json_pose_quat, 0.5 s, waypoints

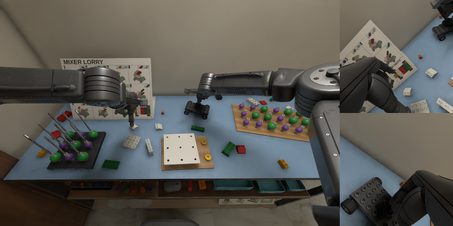R 652 -153 69, 0 -1 -100, 98 -20 1, 0, tips 18 37 68, 15 39 104, 5 36 63, -8 34 56, -19 33 50. L 457 126 187, 0 0 -100, -100 0 0, 61, tips 13 11 103, 13 -89 104, 5 -37 62, -8 -33 56, -18 -32 50. Base. Head 0 46. Camera 135 0 522, 70 0 -72, 0 -100 0
{"right": {"position": [0.652, -0.153, 0.069], "rotation": [0.004, 0.773, 0.634, -0.001], "gripper": 0.000, "thumb": [0.018, 0.037, 0.068], "index": [0.015, 0.039, 0.104], "middle": [0.005, 0.036, 0.063], "ring": [-0.008, 0.034, 0.056], "little": [-0.019, 0.033, 0.050]}, "left": {"position": [0.457, 0.126, 0.187], "rotation": [0.001, 0.707, -0.707, -0.001], "gripper": 0.061, "thumb": [0.013, 0.011, 0.103], "index": [0.013, -0.089, 0.104], "middle": [0.005, -0.037, 0.062], "ring": [-0.008, -0.033, 0.056], "little": [-0.018, -0.032, 0.050]}, "base": [0.000, 0.000, 0.000], "head": [-0.001, 0.799]}

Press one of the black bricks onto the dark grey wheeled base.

{"right": {"position": [0.652, -0.153, 0.054], "rotation": [0.005, 0.773, 0.634, -0.001], "index": [0.014, 0.041, 0.105], "ring": [-0.008, 0.033, 0.056]}, "left": {"position": [0.456, 0.127, 0.187], "thumb": [0.013, 0.010, 0.103], "middle": [0.005, -0.036, 0.063]}}
